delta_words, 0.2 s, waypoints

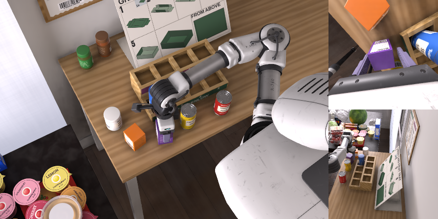R 2 1183 573, 0 100 0, -18 0 98, 75. Base. Camera 2067, 0 88 48, 100 0 0

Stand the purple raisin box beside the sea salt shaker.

R right 0 close 4 B500500500
